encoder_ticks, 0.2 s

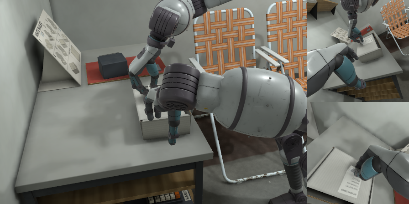R joints 89 28 -71 97 45 -90 69, 761 -17 909, -21 3 -98, 97 -12 -21, 0, tips 21 48 153, 30 65 155, 6 67 155. L joints 75 44 -40 80 100 -78 -60, 781 257 942, 2 -17 -99, -17 97 -17, 90, tips 22 -3 153, 30 -113 155, 5 -113 154. Torso joints 468. Base. Camera 956 1006 1470, -17 -85 -50, -97 23 -6
3064,2367,1242,3148,2566,1024,2828,0,21,48,153,30,65,155,6,67,155,2898,2554,1589,2958,3181,1159,1369,90,22,-3,153,30,-113,155,5,-113,154,468,0,0,2048

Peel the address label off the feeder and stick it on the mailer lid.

3050,2383,1216,3218,2458,1034,2894,0,22,48,153,30,66,154,6,67,154,2898,2554,1589,2958,3181,1159,1369,90,21,-3,153,30,-113,155,5,-113,154,468,0,0,2048
